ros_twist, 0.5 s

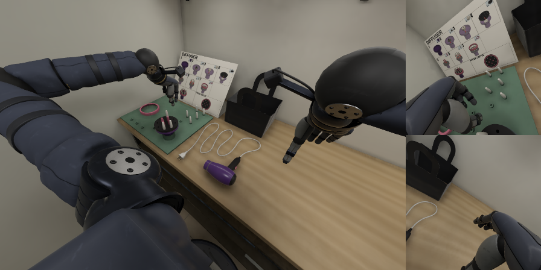R 435 76 235, 0 0 -100, 100 0 0, 96, tips 15 -12 123, 21 106 124, 4 106 125, -13 107 122, -28 104 102. L 368 571 168, 0 0 -100, -83 -56 0, 8, tips 15 -31 124, 15 -64 126, 6 -43 74, -10 -40 66, -21 -39 60. Base. Head 49 44. Camera 103 62 497, 47 54 -70, 76 -65 0

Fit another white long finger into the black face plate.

right_twist: {linear: {x: 0.000, y: 0.000, z: 0.000}, angular: {x: 0.00, y: 0.00, z: 0.00}}
right_gripper: {position: 0.096}
right_thumb: {thumb_x: 0.000, thumb_y: 0.000, thumb_z: 0.000}
right_index: {index_x: 0.000, index_y: 0.000, index_z: 0.000}
right_middle: {middle_x: 0.000, middle_y: 0.000, middle_z: 0.000}
right_ring: {ring_x: 0.000, ring_y: 0.000, ring_z: 0.000}
right_little: {little_x: 0.000, little_y: 0.000, little_z: 0.000}
left_twist: {linear: {x: 0.104, y: -0.026, z: -0.034}, angular: {x: 0.00, y: -0.01, z: 0.35}}
left_gripper: {position: 0.007}
left_thumb: {thumb_x: 0.000, thumb_y: 0.000, thumb_z: 0.000}
left_index: {index_x: 0.000, index_y: 0.000, index_z: 0.000}
left_middle: {middle_x: 0.000, middle_y: 0.000, middle_z: 0.000}
left_ring: {ring_x: 0.000, ring_y: 0.000, ring_z: 0.000}
left_little: {little_x: 0.000, little_y: 0.000, little_z: 0.000}
cmd_vel: {linear: {x: 0.000, y: 0.000}, angular: {z: 0.000}}
head: {pan: 0.00, tilt: 0.00}
